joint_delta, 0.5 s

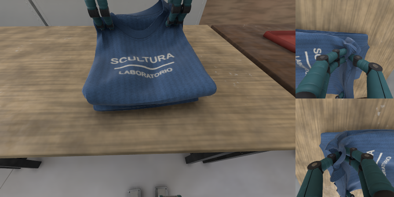R joints 93 46 -80 91 86 -77 -121, 523 -99 135, 18 2 -98, -98 -10 -18, 1, tips 0 -17 145, 12 2 145, -12 1 147. L joints 94 44 -81 94 -95 79 76, 505 83 136, 18 2 -98, 98 10 18, 1, tips 0 17 144, 12 -2 145, -12 -2 146. Torso joints 488. Base. Head -4 52. Camera 183 -5 218, 61 -4 -79, -7 -100 0

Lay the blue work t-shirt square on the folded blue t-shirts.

R474412498310527498383499t500520491i500488493m500483490 L466435497325533488374499t500483492i500513493m500515492 B500500500 E501500
